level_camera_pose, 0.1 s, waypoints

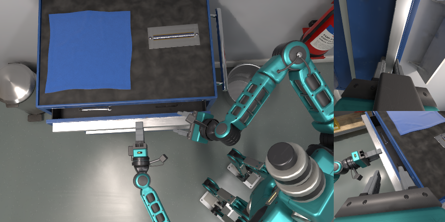R 50 1062 172, -63 73 27, 24 -16 96, 51. L -101 1187 180, -5 0 100, 0 -100 0, 24. Camera 1284, 0 98 20, 100 0 0
R512766293437573527524484596051 L475797295495500600500400500024

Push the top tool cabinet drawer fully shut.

R512766293437572527524484596051 L474796300494500600500400500000
